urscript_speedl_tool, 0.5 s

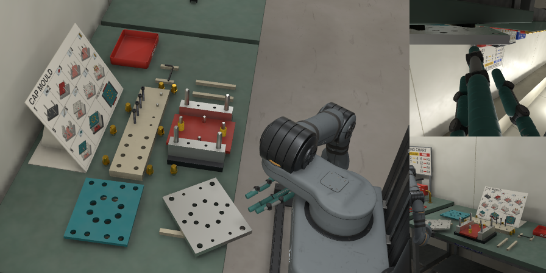R 191 1241 1004, -85 13 -51, 44 70 -56, 44. Base. Camera 1304, 3 70 72, 100 -4 0

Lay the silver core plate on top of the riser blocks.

speedl(in_tool([0.043, 0.039, 0.021, 0.23, -0.13, 0.47]), a=5)
rq_move(168)
set_base([0.000, 0.000, 0.000])
